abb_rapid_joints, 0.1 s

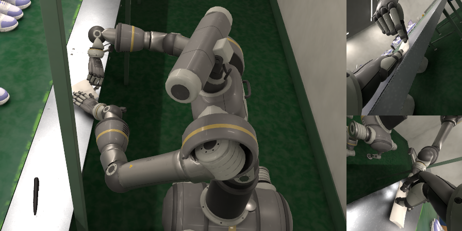R joints 53 57 -23 82 105 -90 -118, 599 -348 831, 34 21 -92, -46 89 3, 11, tips 15 23 105, 18 56 105, 5 36 58, -8 34 51, -18 33 47. L joints 75 -3 -90 77 -4 -44 64, 610 -263 762, 35 -25 -90, -64 64 -42, 25, tips 46 -87 62, 22 -121 81, 3 -129 86, -15 -122 82, -33 -104 71. Torso joints 168. Camera 360 800 1910, -6 -69 -73, -99 -2 11
T_ROB_R: MoveAbsJ [52.5,57.1,-23.2,81.6,104.8,-89.7,-118.4], vmax, fine, tool0;
T_ROB_R: g_MoveTo 10.9;
T_ROB_R: Set_thumb [14.8,22.6,105.3];
T_ROB_R: Set_index [17.7,55.7,105.2];
T_ROB_R: Set_middle [5.3,36.5,57.6];
T_ROB_R: Set_ring [-8.0,34.2,51.2];
T_ROB_R: Set_little [-18.0,32.9,46.8];
T_ROB_L: MoveAbsJ [75.4,-2.9,-89.9,76.8,-4.1,-44.1,64.2], vmax, fine, tool0;
T_ROB_L: g_MoveTo 24.9;
T_ROB_L: Set_thumb [46.4,-87.4,62.4];
T_ROB_L: Set_index [22.4,-120.9,80.9];
T_ROB_L: Set_middle [3.2,-128.8,85.8];
T_ROB_L: Set_ring [-15.2,-121.7,81.6];
T_ROB_L: Set_little [-33.3,-103.7,71.0];
Set_torso [168.2];

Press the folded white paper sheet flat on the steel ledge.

T_ROB_R: MoveAbsJ [52.4,57.0,-23.3,81.8,104.7,-89.6,-118.3], vmax, fine, tool0;
T_ROB_R: g_MoveTo 11.2;
T_ROB_R: Set_thumb [15.0,22.3,105.2];
T_ROB_R: Set_index [17.7,55.5,106.1];
T_ROB_R: Set_ring [-8.1,34.3,51.0];
T_ROB_R: Set_little [-17.6,32.9,47.7];
T_ROB_L: MoveAbsJ [75.3,-2.9,-89.9,76.6,-4.2,-43.9,64.3], vmax, fine, tool0;
T_ROB_L: g_MoveTo 24.7;
T_ROB_L: Set_thumb [46.1,-87.4,62.4];
T_ROB_L: Set_index [22.4,-120.7,81.2];
T_ROB_L: Set_middle [3.2,-128.1,86.3];
T_ROB_L: Set_ring [-15.0,-121.2,82.3];
T_ROB_L: Set_little [-33.4,-103.7,71.0];
